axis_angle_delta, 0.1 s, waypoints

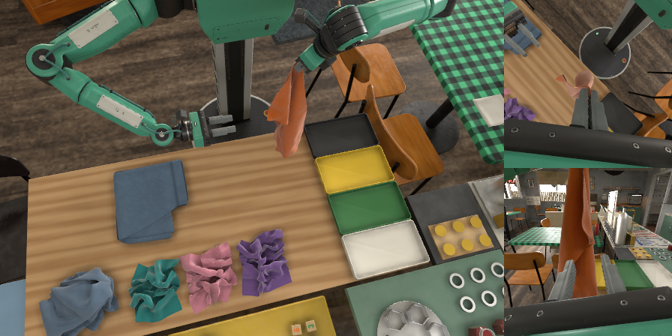R 476 -136 366, 1 100 -3, 98 0 20, 36. L 459 67 562, -34 -24 -91, -57 82 0, 2. Base. Camera 1034 -239 1293, -39 13 -91, 25 97 3

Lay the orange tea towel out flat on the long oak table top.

right position: 0.1 1.0 -0.2; rotation: -0.02 -1.00 0.00 8.5; gripper: 3.3
left position: 0.1 -0.1 0.0; rotation: -0.08 -0.01 1.00 0.4; gripper: 0.3
base: 0.0 0.0 0.0
